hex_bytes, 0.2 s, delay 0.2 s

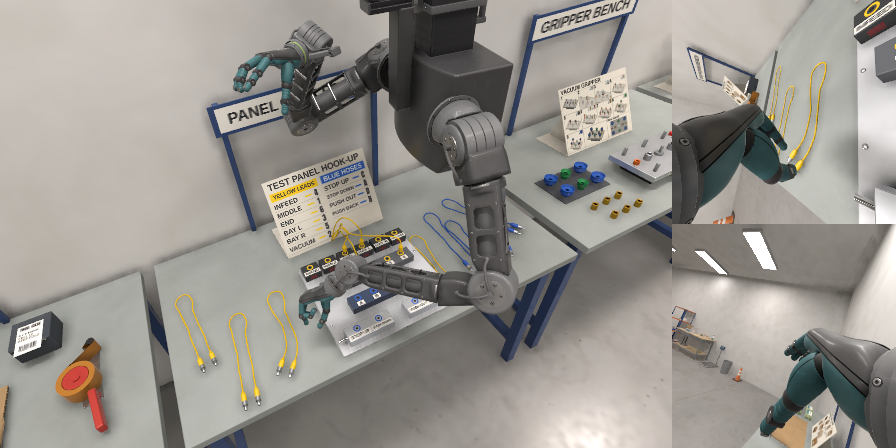R -184 373 818, -30 65 -70, -53 -72 -44, 96, tips 15 -12 123, 21 106 124, 4 106 125, -13 107 122. L -153 988 655, -16 89 -44, 94 1 -33, 14, tips 15 -26 125, 15 -67 126, 6 -43 74, -10 -40 66. Base. Camera 1109, -6 68 73, 100 9 0

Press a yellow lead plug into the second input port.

8008008008008008000008008008008008008008008008008008008007867519D47A670F79CDB9800800800800800800800800800800800800800800800
